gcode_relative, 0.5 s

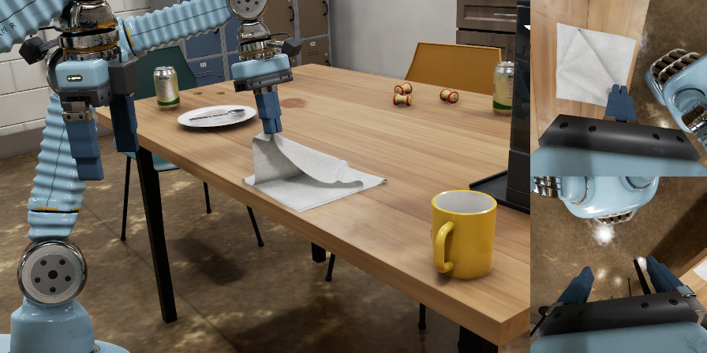R 313 13 207, 0 0 -100, 0 100 0, 94. L 431 406 125, 14 -13 -98, -71 -71 -1, 2. Camera 680 -666 439, -23 91 -35, 97 21 -8

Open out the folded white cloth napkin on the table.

T1 G91 G1 X0.0 Y0.1 Z0.0
T2 G91 G1 X-68.2 Y67.9 Z8.0 A-5.9 B-6.7 C0.4 S1.8
